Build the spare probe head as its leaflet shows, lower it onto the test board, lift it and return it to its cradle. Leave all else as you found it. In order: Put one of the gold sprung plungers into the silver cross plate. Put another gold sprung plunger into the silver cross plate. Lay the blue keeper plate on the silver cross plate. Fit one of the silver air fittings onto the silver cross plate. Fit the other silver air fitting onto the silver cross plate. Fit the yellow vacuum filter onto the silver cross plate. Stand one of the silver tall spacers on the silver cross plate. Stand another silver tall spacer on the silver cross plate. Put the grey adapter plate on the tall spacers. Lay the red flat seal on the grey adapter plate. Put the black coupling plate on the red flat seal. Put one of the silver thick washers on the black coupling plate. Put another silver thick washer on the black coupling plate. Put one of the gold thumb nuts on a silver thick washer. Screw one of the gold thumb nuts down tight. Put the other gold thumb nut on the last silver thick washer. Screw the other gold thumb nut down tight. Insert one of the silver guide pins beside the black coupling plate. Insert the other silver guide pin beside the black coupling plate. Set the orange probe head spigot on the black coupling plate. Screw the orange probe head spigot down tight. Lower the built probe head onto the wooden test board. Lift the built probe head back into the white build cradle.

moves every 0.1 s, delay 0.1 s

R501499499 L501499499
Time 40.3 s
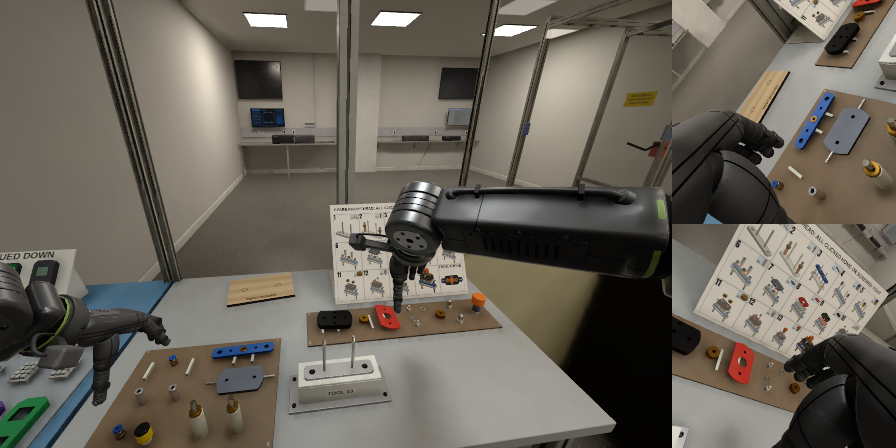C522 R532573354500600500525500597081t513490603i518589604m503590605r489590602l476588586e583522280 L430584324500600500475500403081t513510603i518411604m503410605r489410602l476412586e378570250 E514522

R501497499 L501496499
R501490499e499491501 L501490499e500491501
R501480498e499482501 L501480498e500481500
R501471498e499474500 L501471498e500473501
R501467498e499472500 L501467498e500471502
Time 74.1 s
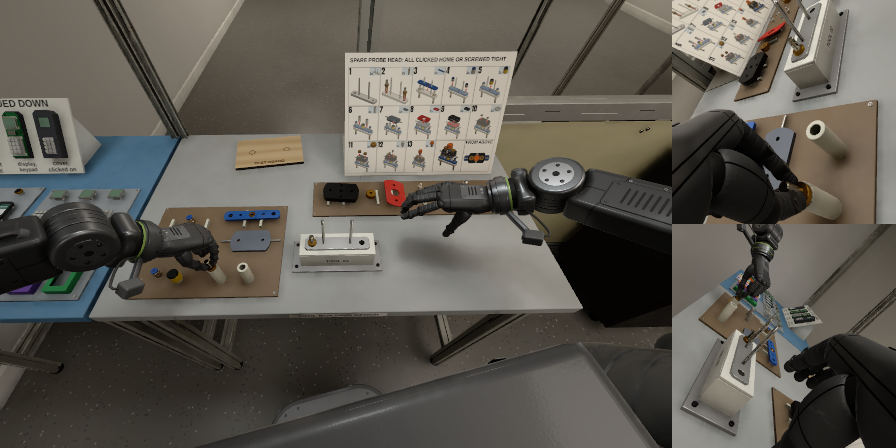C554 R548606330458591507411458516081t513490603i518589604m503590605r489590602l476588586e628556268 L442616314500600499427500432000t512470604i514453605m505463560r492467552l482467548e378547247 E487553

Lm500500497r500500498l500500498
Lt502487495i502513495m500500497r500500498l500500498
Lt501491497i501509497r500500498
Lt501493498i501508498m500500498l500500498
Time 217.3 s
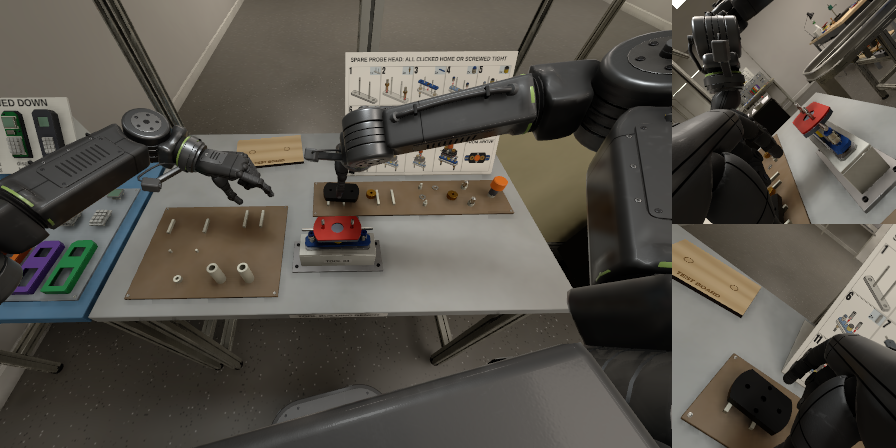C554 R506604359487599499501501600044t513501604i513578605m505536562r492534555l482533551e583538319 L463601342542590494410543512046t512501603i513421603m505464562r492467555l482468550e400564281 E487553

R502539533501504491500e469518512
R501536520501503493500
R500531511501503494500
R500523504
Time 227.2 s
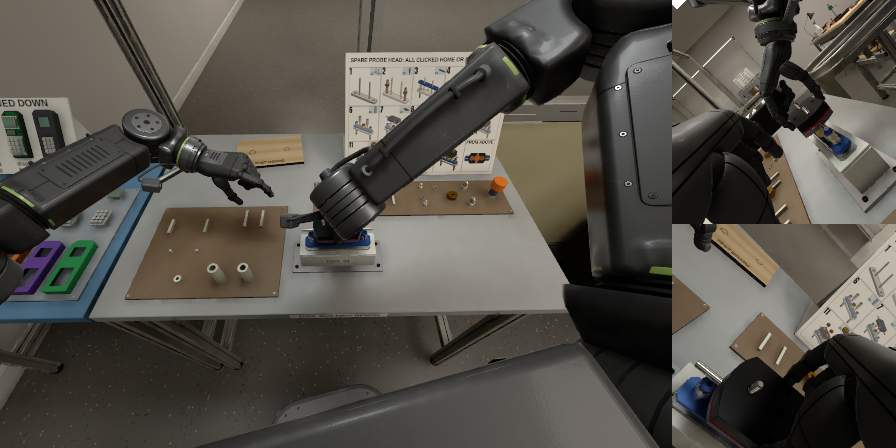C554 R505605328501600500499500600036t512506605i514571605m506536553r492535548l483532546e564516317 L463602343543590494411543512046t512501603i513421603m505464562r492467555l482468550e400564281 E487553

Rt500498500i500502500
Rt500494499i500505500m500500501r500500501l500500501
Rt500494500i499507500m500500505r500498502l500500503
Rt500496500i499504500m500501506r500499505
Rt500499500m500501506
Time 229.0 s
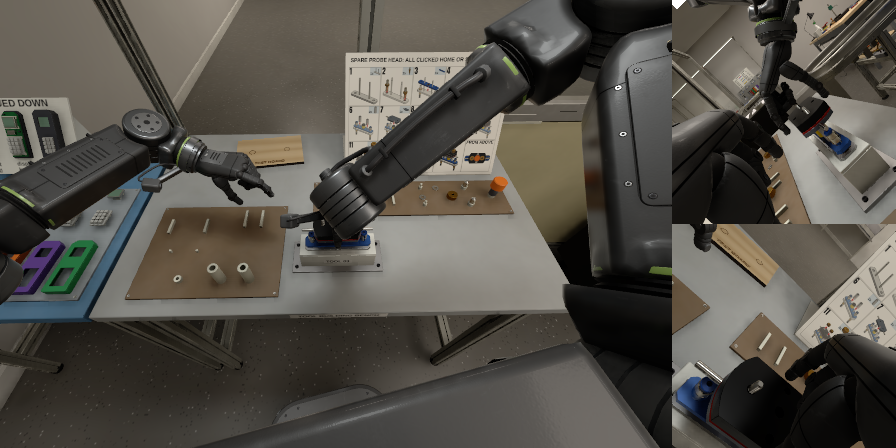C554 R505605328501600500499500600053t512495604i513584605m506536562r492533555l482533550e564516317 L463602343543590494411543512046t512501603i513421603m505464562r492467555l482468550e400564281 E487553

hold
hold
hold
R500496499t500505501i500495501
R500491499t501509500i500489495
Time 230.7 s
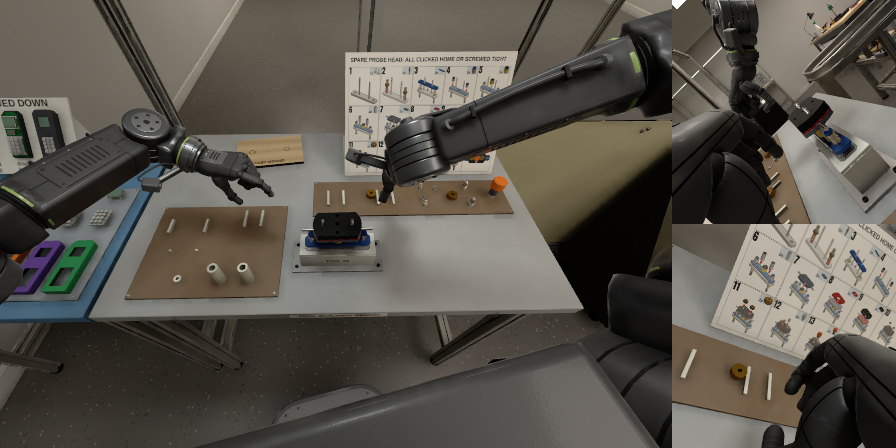C554 R531599347485599505538501593017t514518590i514559592m506536562r492533555l482533550e592519308 L463601343543590494411543512046t512501603i513421603m505464562r492467555l482468550e400564281 E487553

R550518533505522508500t500501500i500499500m500501500r500501500l500500501e534540490
R550521532506522507500t500502500i500502500e530539490
R548527530506523507500m500500501r500500501l500500501e523541493
R545531528507523507500e517540495
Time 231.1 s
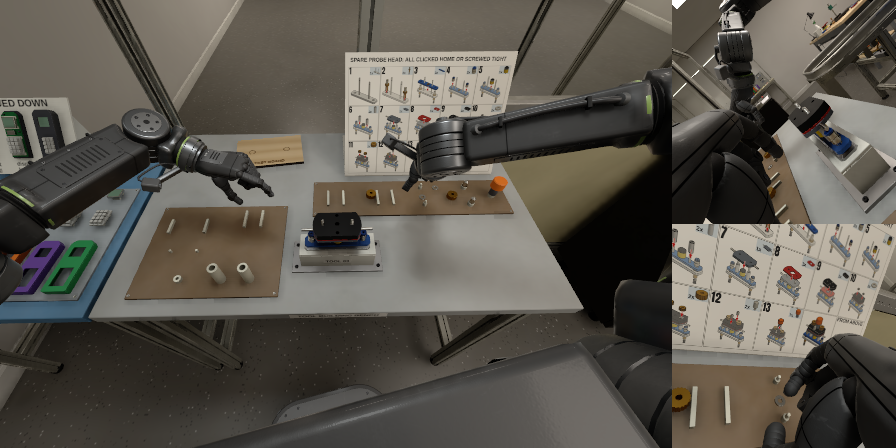C554 R546605358479597515559501581015t514520590i514558591m506537562r492534555l482533550e604531304 L463601343542590494410543512046t512501603i513421603m505464562r492467555l482468550e400564281 E487553

R539535524508523507500e510538499
R533538520508523506500e502533504
R524538514509522505500e495530509
R516537509509522505500e492528511
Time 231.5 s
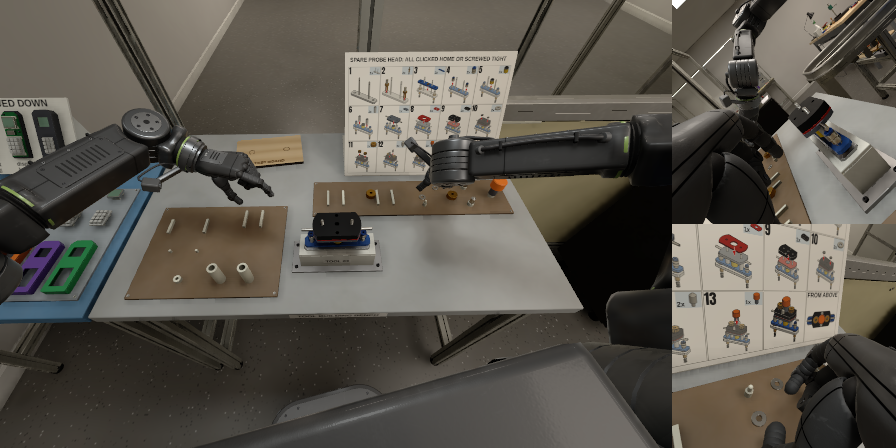C554 R559616367477593528578501563015t514520590i514559591m506536562r492534555l482533550e608543302 L463601343542590494410543512046t512501603i513421603m505464562r492467555l482468550e400564281 E487553

R509532505508519504500
R504528502506515503500
R501520500504509502500
R500514499
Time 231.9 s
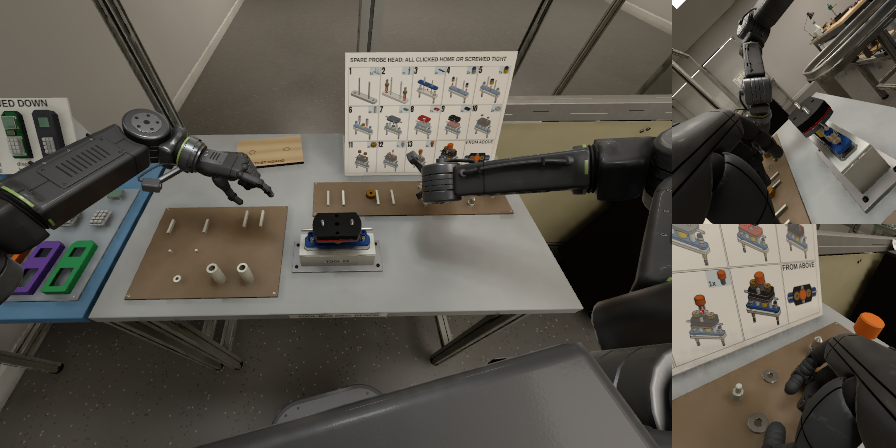C554 R562627369480590539589500546015t514520590i514559591m506536562r492534555l482533550e606551306 L463601342542590494410543512046t512501603i513421603m505464562r492467555l482468550e400564281 E487553

R500507499
R500503499
hold
hold
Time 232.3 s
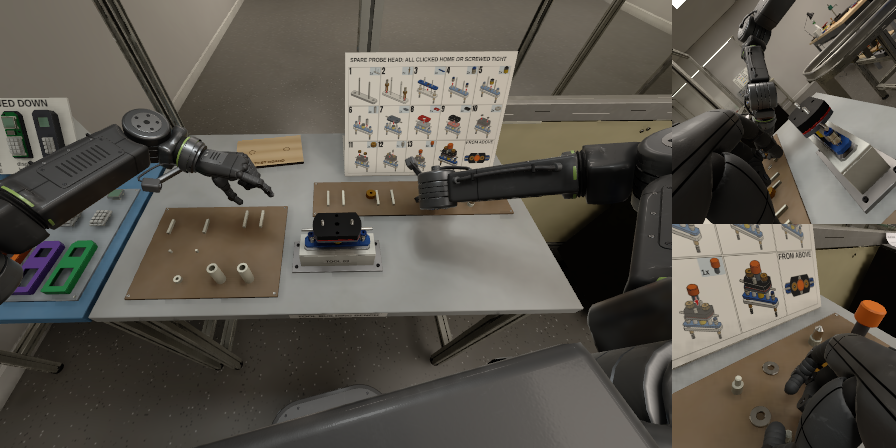C554 R562630369480589541590500544015t514520590i514559591m506536562r492534555l482533550e605553307 L463601342542590494410543512046t512501603i513421603m505464562r492467555l482468550e400564281 E487553

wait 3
R499502502500496500500
R498506506500492500500e503508497
R498510508500492500500e499511500
R497512508e497512502
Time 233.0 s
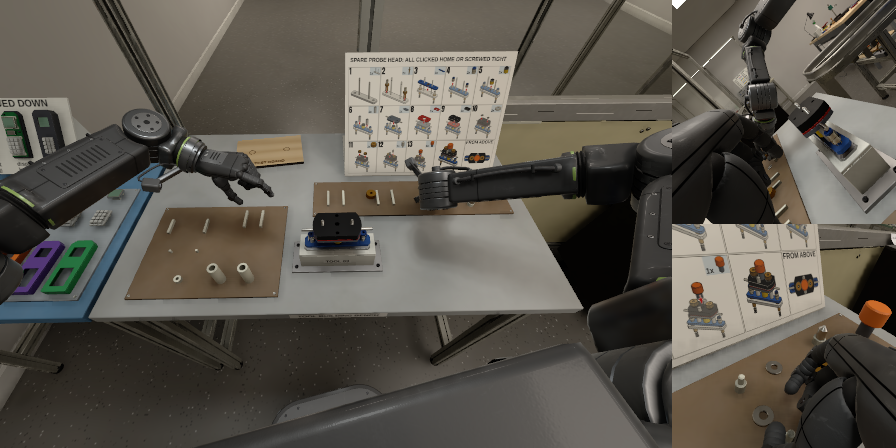C554 R562631370479589540588500547015t514520590i514559591m506536562r492534555l482533550e605553307 L463601343543590494410543512046t512501603i513421603m505464562r492467555l482468550e400564281 E487553

R497511506e496510503
R497510503500499500500
R498505501
R499502500
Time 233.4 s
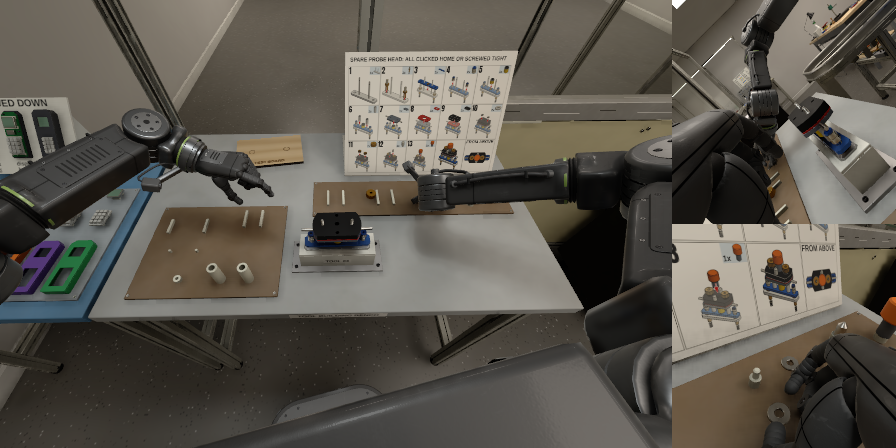C554 R561634373477589539586500551015t514520590i514559591m506536562r492534555l482533550e604557307 L463601342542590494410543512046t512501603i513421603m505464562r492467555l482468550e400564281 E487553

hold
hold
hold
Rt501505500i500495500
hold
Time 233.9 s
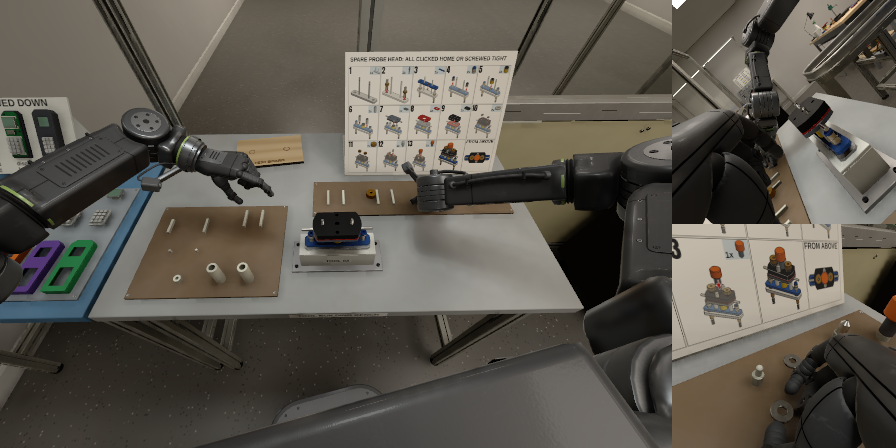C554 R561635373477589539586500551015t514520590i514559591m506536562r492534555l482533550e604557307 L463601343542590494410543512046t512501603i513421603m505464562r492467555l482468550e400564281 E487553

hold
Ri501496500
Ri501496501
Rt500501501i501496501
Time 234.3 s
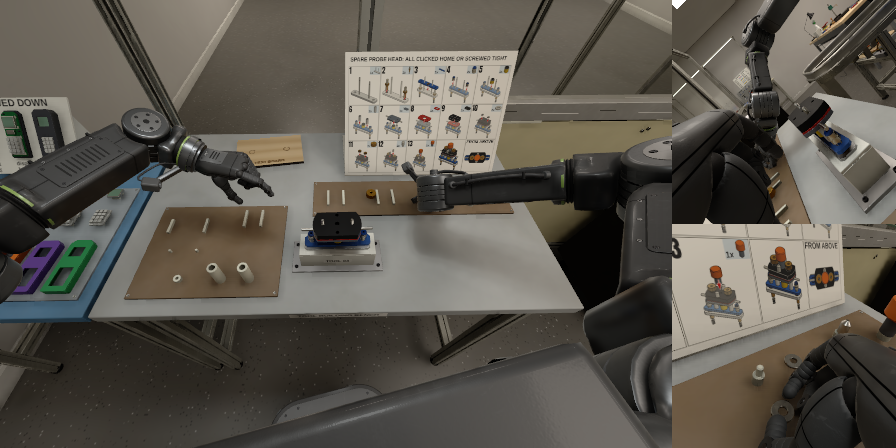C554 R561635373477589539586500551008t515525590i515554591m506536562r492534555l482533550e604557307 L463601343543590494410543512046t512501603i513421603m505464562r492467555l482468550e400564281 E487553

Rt499502500i500495500
Rt500499500i500499500
Rt500502498i500497498m500500498r500500499l500500498
Rt500503498m500500497r500500497l501500498
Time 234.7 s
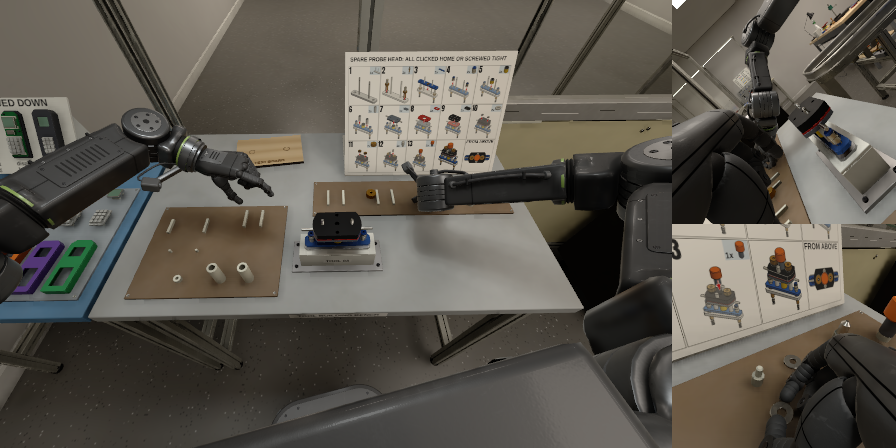C554 R561635373477589539586500551006t515525591i515551592m506536562r492534555l482533550e604557307 L463601343542590494410543512046t512501603i513421603m505464562r492467555l482468550e400564281 E487553

Rt500505498i500496498
Rt500504499m500500497l501500498
Ri501495498m500500497r500500498
Rr500500498l500500498
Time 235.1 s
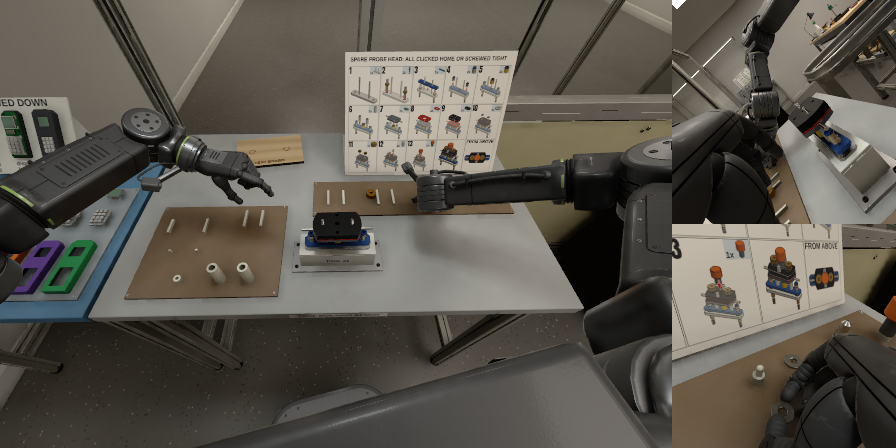C554 R561635373477589539586500551006t515525590i515551592m506536559r492534553l483533548e604557307 L463601343543590494410543512046t512501603i513421603m505464562r492467555l482468550e400564281 E487553

Rm500500497r500500498l500500498
Rr500500498
Rl501499499
Rm500500499
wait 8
R500492499
R500484499500499500500
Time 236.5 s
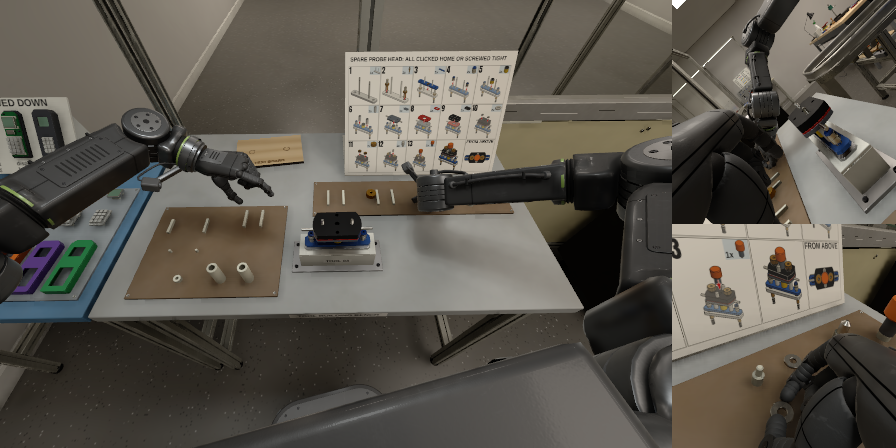C554 R561635373477589539586500551006t515525590i515551592m506536555r492534550l483532545e604557307 L463601343542590494410543512046t512501603i513421603m505464562r492467555l482468550e400564281 E487553

R499477499500496500500
R498474497500492500500
R494472494501485500500
R491469491501480500500
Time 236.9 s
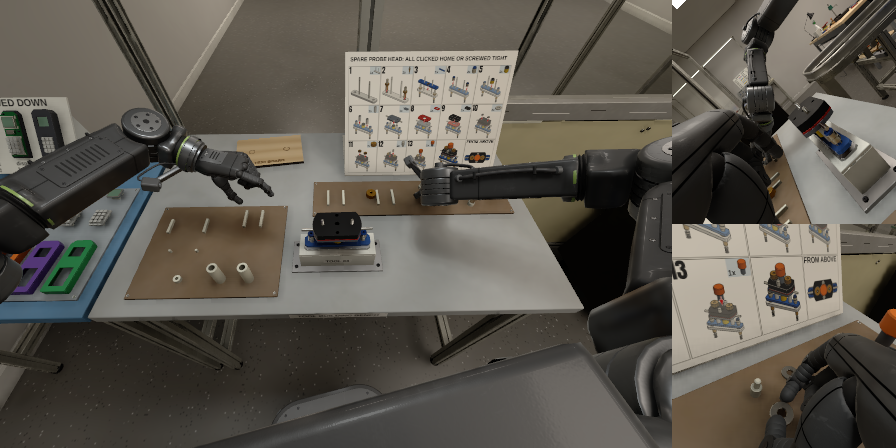C554 R561629373476589538584500554006t515525591i515551591m506536555r492534550l483532545e606555305 L463601342543590494411543512046t512501603i513421603m505464562r492467555l482468550e400564281 E487553

R486468487501476500500
R482467483500475501500
R476468479500474501500e515489481
R472470475500474501500e512490484
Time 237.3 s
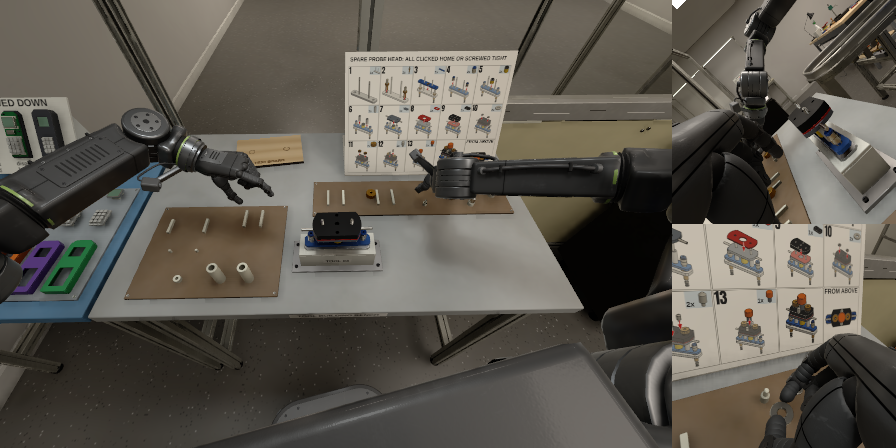C554 R557620369467589532569500572006t515525591i515551591m506536555r492534550l483532545e612552299 L463601343543590494411543512046t512501603i513421603m505464562r492467555l482468550e400564281 E487553

R469472473500474500500
R467475471500475500500
R466477471500475501500
R465480470500474501500
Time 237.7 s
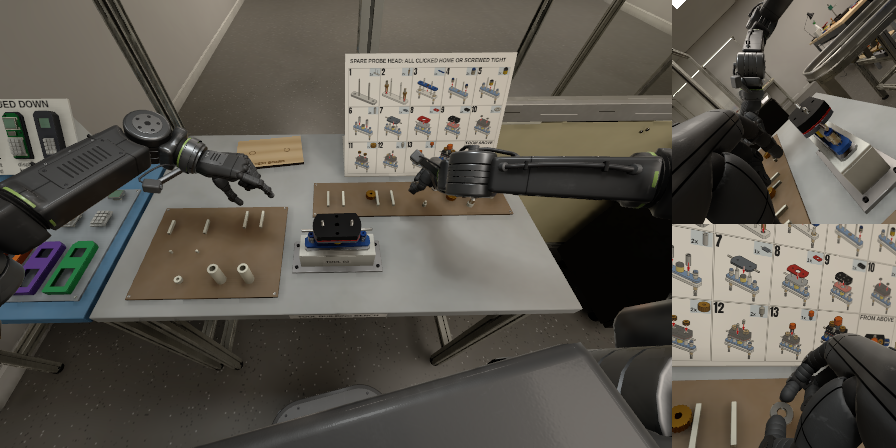C554 R547611361460589521546500589006t515525591i515551591m506536555r492534550l483532545e616550294 L463602343543590494410543512046t512501603i513421603m505464562r492467555l482468550e400565281 E487553

R465482469500474501500
R464483468500474501500
R463484468500474501500
R463485468500474501500e495492505
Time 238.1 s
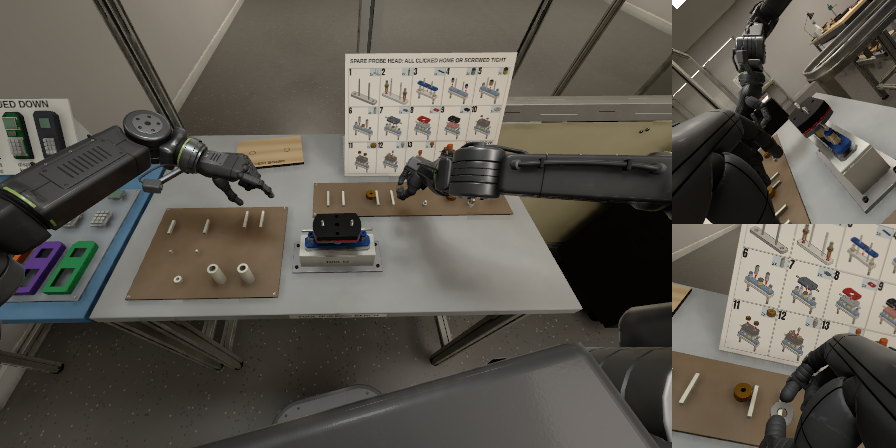C554 R536605351455589509519500598006t515525591i515551591m506536555r492534550l483532545e618549292 L463602343542590494410543512046t512501603i513421603m505464562r492467555l482468550e400565281 E487553

R463487469499474501500e494490508
R464488469499474500500e491489511
R466490471499474500500e490489512
R468492473500474501500e488489513
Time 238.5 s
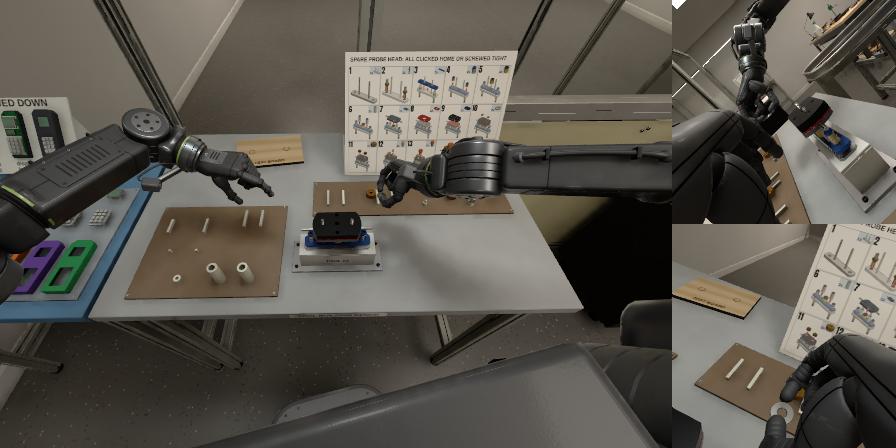C554 R524600341454589496490500600006t515525591i515551591m506536555r492534550l483532545e616546294 L463601343542590494410543512046t512501603i513421603m505464562r492467555l482468550e400564281 E487553

R472494476500475501500e489490512
R475495479500475501500
R479498482499479501500
R482500485499483501500
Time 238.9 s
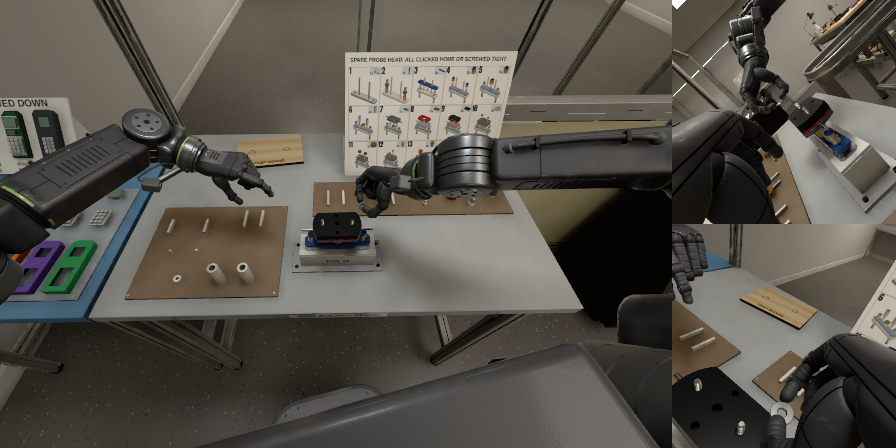C554 R514598332457589482460500592006t515525591i515551591m506536555r492534550l483532545e612542298 L463601343542590494410543512046t512501603i513421603m505464562r492467555l482468550e400564281 E487553

R488504490499489500500
R494507494
R498507497500498500500
hold
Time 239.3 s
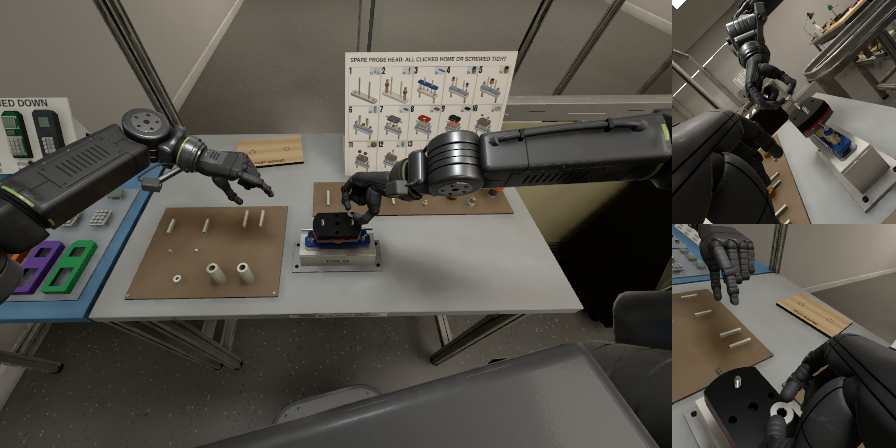C554 R510599329460588476449500586006t515525591i515550591m506536555r492534550l483532545e610541300 L463601343542590494410543512046t512501603i513421603m505464562r492467555l482468550e400564281 E487553

hold
hold
hold
R500502498
R501504497501500500500
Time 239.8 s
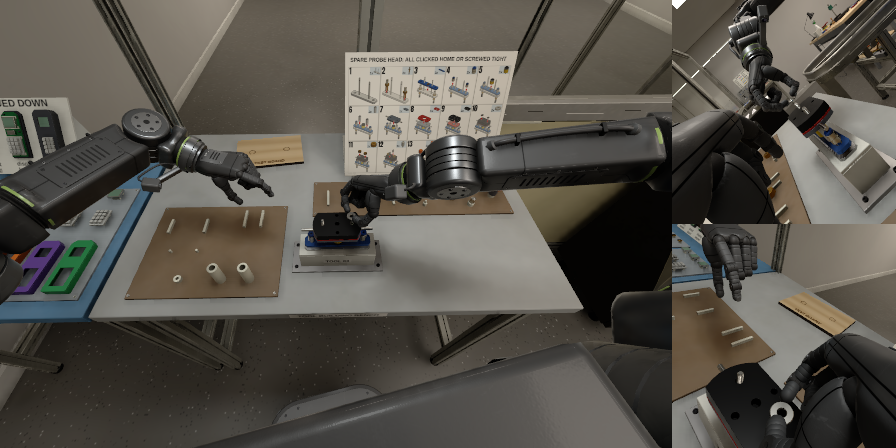C554 R510600329460588476449500586006t515525591i515550591m506536555r492534550l483532545e610542300 L463601343543590494410543512046t512501603i513421603m505464562r492467555l482468550e400564281 E487553

R501505497
R501504498
R500504499
R500503499
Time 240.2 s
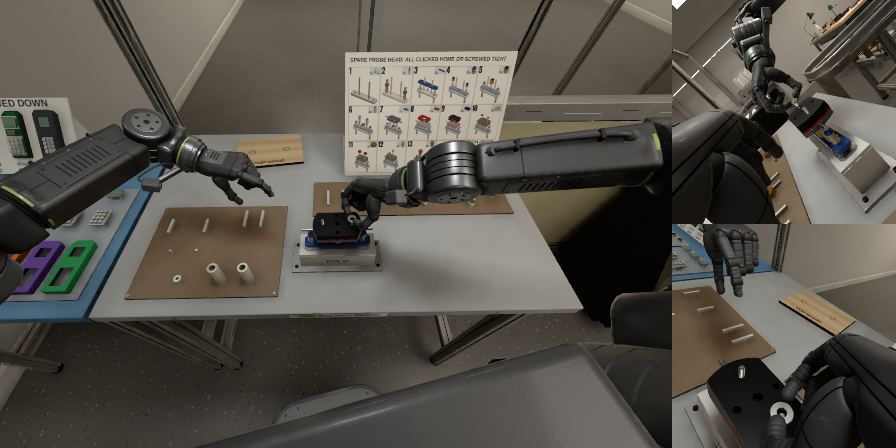C554 R510602328460588476449500586006t515525591i515550591m506536555r492534550l483532545e611543300 L463601343542590494410543512046t512501603i513421603m505464562r492467555l482468550e400564281 E487553

R499504499
R500503499
R500503499
hold
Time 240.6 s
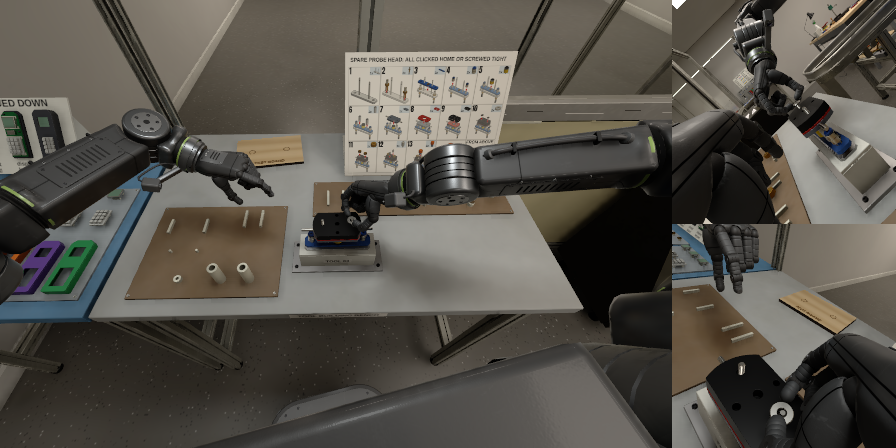C554 R510603329460588476449500586006t515525591i515550591m506536555r492534550l483532545e610543300 L463601343542590494410543512046t512501603i513421603m505464562r492467555l482468550e400564281 E487553

hold
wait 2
R499502498
R499504498
hold
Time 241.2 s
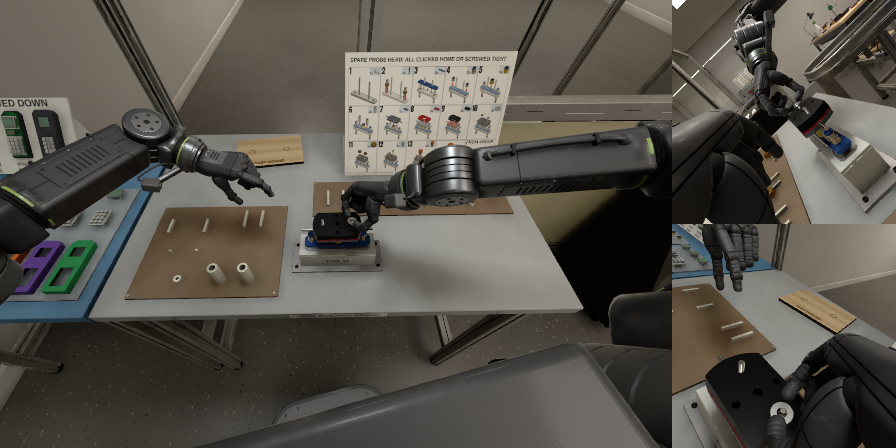C554 R511603329460588476449500586006t515525591i515550591m506536555r492534550l483532545e610544301 L463601343543590494410543512046t512501603i513421603m505464562r492467555l482468550e400564281 E487553

R500502499
hold
hold
hold
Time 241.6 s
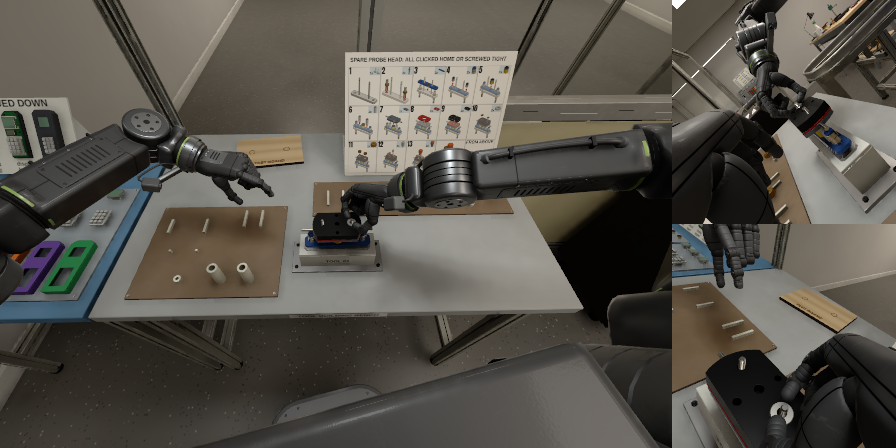C554 R510604329460588476449499586006t515525591i515551591m506536555r492534550l483532545e610544301 L463601343543590494410543512046t512501603i513421603m505464562r492467555l482468550e400564281 E487553

Rt500502499i500498499
Rt500500499i500499500
Rt500499500i500501500
Rt500498500i500502500
Rt500497501i500503500
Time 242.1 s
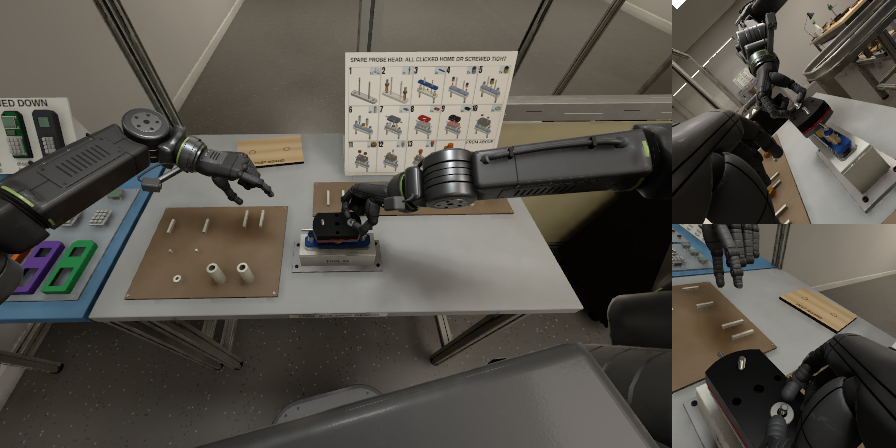C554 R510604329460588476449500586007t515524590i515551592m506536555r492534550l483532545e610544301 L463601343542590494410543512046t512501603i513421603m505464562r492467555l482468550e400564281 E487553

Rt499495500i499507500m500500503r500500502l500500501
Rt499497500m500500505r500500503
Ri499505500m500500505r500500503l500501503
Rm500500504r499500503
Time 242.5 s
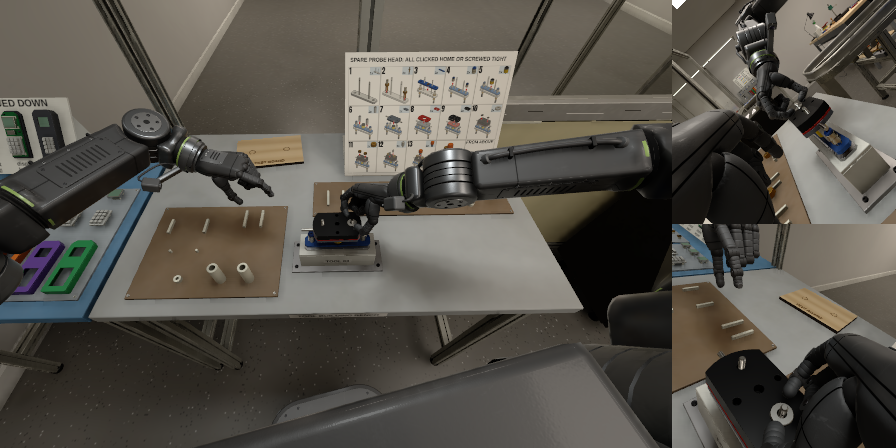C554 R510604329460588476449500586014t514520591i514557592m506536557r492534551l483532546e610544301 L463601343543590494410543512046t512501603i513421603m505464562r492467555l482468550e400564281 E487553

Rm500500503r499500503l500500502
hold
Rl500500501
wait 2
R500496499l500501501
R500491499
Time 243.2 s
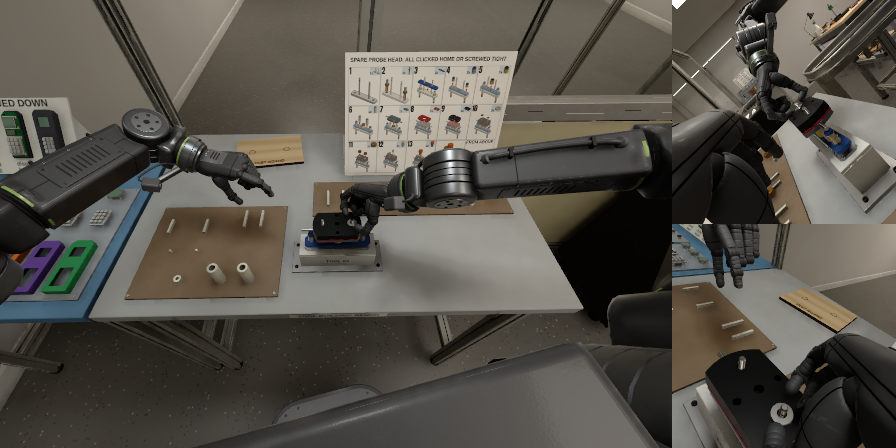C554 R510604329460588476449500586015t514520591i514559592m506536562r491534555l482532549e610544301 L463601343543590494410543512046t512501603i513421603m505464562r492467555l482468550e400564281 E487553

R500484499
R501480500
R510482507500502500500
R521487516500504500500
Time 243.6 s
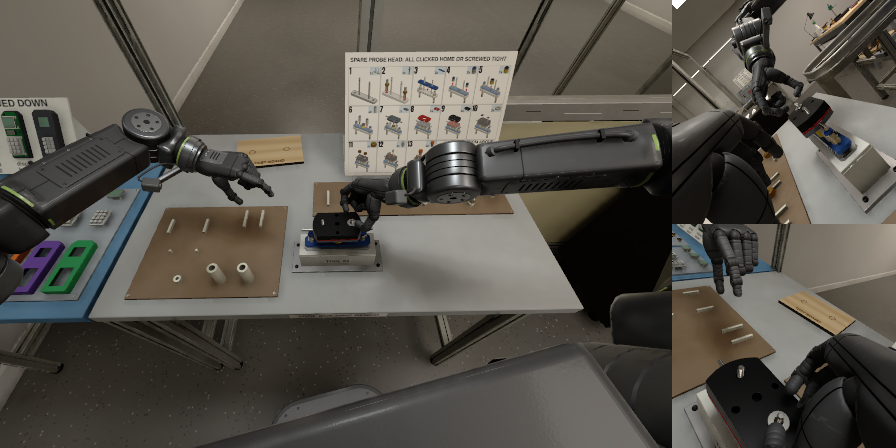C554 R511600329460588476449500586015t514520591i514559592m506536562r491534555l482533550e611542299 L463601343543590494410543512046t512501603i513421603m505464562r492467555l482468550e400564281 E487553

R533494525500507500500
R542499531500509500500
R548503536500511500500
R551506539500512500500
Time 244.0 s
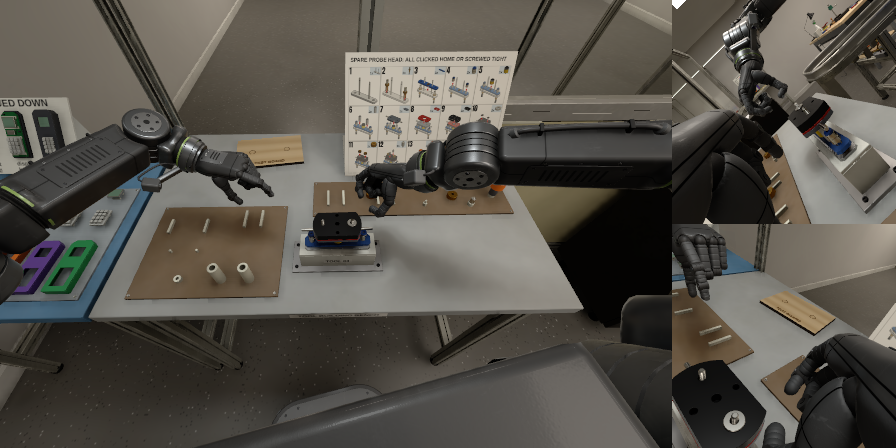C554 R519598336458588479454500589015t514520591i514559592m506536562r491534555l482533550e616543294 L463601343543590494411543512046t512501603i513421603m505464562r492467555l482468550e400564281 E487553

R552509540500512499500
R552511541500512499500
R552513540501512499500
R552515540501513499500
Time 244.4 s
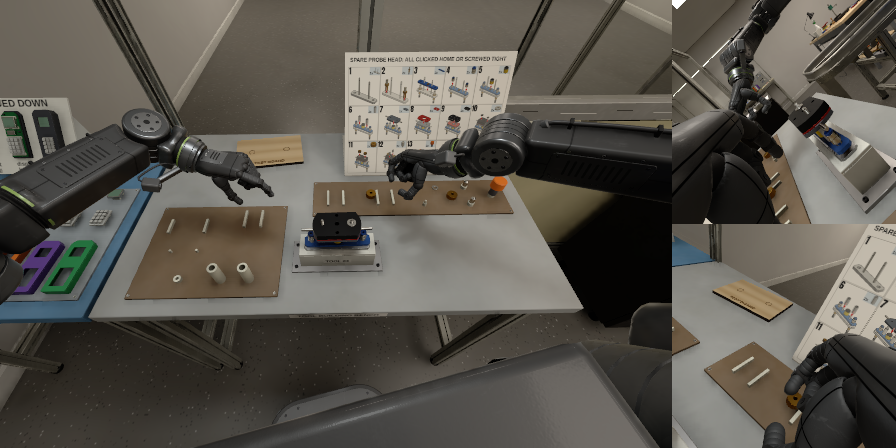C554 R538601351455588485467500595015t514520591i514559592m506536562r491534555l482533550e621547286 L463601343542590494410543512046t512501603i513421603m505464562r492467555l482468550e400564281 E487553

R552518539501513499500
R551520539500513499500
R550523539500512499500
R548526538500512499500
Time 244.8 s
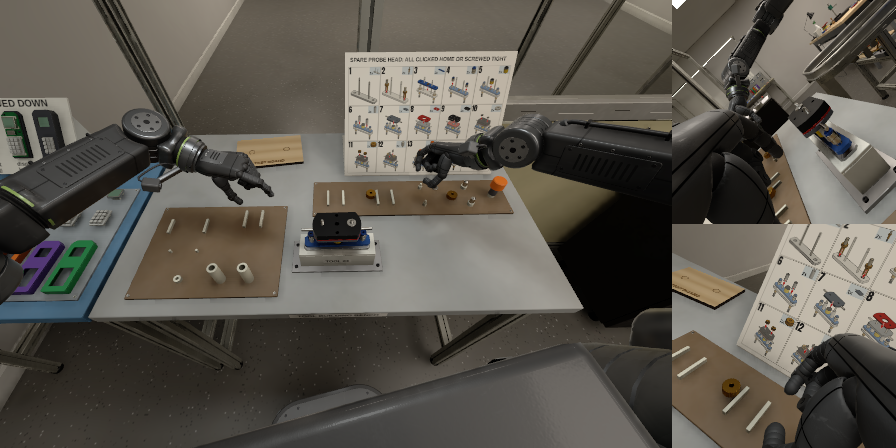C554 R552606362454588490479500598015t514520591i514559592m506536562r491534555l482533550e621549285 L463601343542590494410543512046t512501603i513421603m505464562r492467555l482468550e400564281 E487553

R545530535501512499500
R541533531501513499500
R533535525501513498500
R525535519500513498500
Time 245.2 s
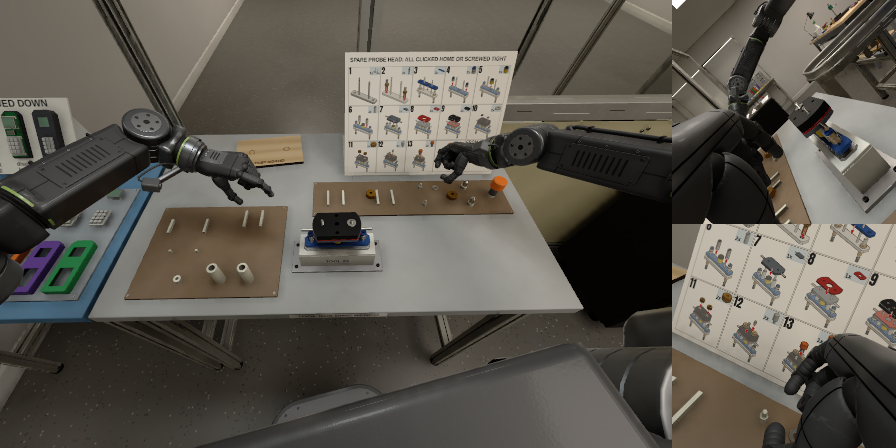C554 R567615374453588496492500600015t514520591i514559592m506536562r491534555l482533550e620551289 L463601343542590494410543512046t512501603i513421603m505464562r492467555l482468550e400564281 E487553

R516532512500511499500
R509529506500508499500
R503522502
R501515500501503499500
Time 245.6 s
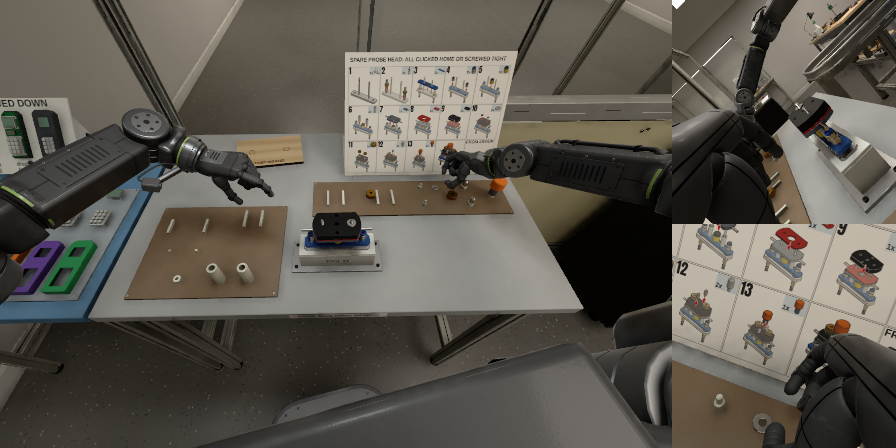C554 R574626380454589502505501600015t514520591i514559592m506536562r491534555l482533550e617553293 L463601343542590494410543512046t512501603i513421603m505464562r492467555l482468550e400564281 E487553

hold
R499503499
R499500499500500500500
hold
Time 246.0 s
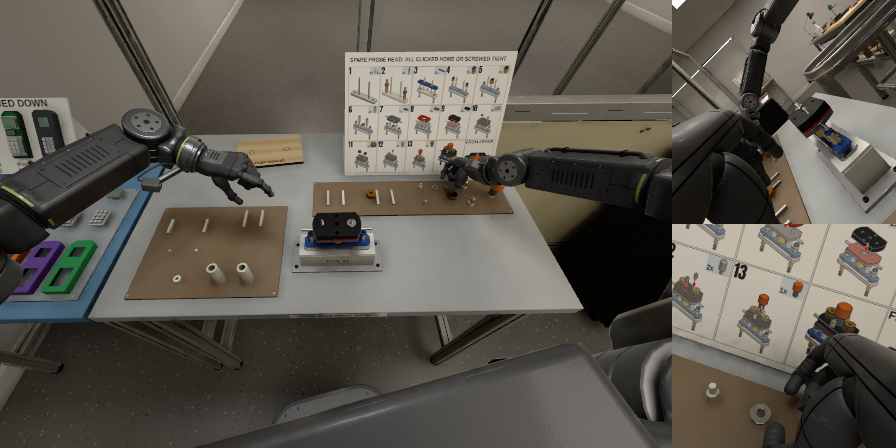C554 R575630380455589503507500600015t514520591i514559592m506536562r491534555l482533550e616554294 L463601343542590494410543512046t512501603i513421603m505464562r492467555l482468550e400564281 E487553

hold
hold
hold
R495502500
R491505502
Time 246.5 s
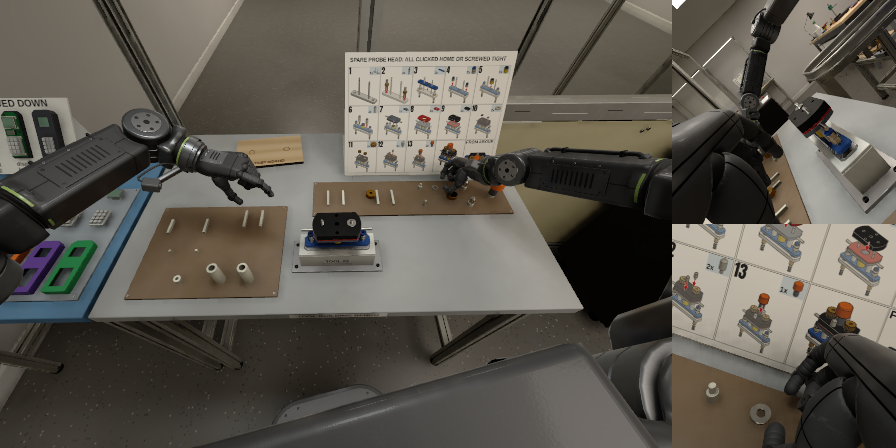C554 R575630380454589503507500600015t514520591i514559592m506536562r491534555l482533550e616555294 L463601343542590494410543512046t512501603i513421603m505464562r492467555l482468550e400564281 E487553

R489509502e493507508
R490511501
R492511500
R494509499
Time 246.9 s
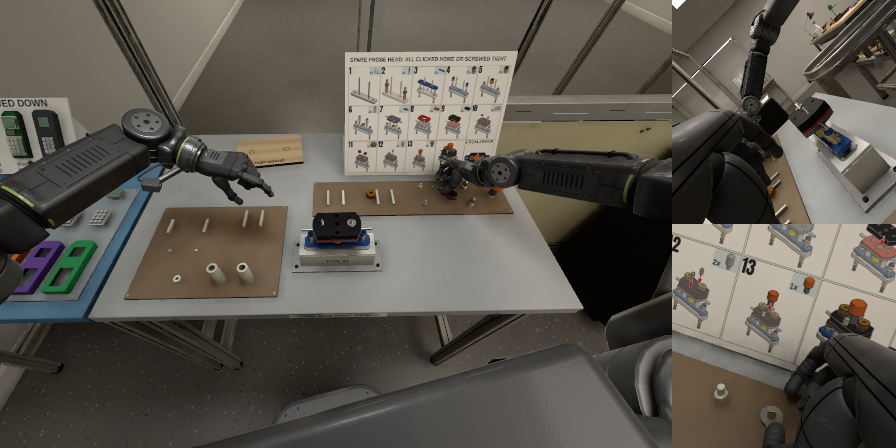C554 R572633381455589503507500600015t514520591i514559592m506536562r491534555l482533550e614556296 L463601343542590494410543512046t512501603i513421603m505464562r492467555l482468550e400564281 E487553

R496506499
hold
hold
hold
